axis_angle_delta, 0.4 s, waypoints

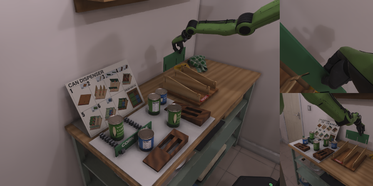R 565 -605 1048, -18 -26 -95, 79 -61 2, 1, tips 14 38 124, 23 53 125, 5 53 124, -10 38 59. Base. Camera 731 755 1541, 7 -85 -52, -100 -6 -2

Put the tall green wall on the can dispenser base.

position: 0.0 0.0 0.1; rotation: 0.66 -0.74 -0.14 0.1; gripper: 0.0; thumb: 0.2 2.0 -0.8; index: -0.2 -1.1 -0.5; middle: 0.0 -0.8 -0.4; ring: 0.0 0.0 0.0
base: 0.0 0.0 -1.1
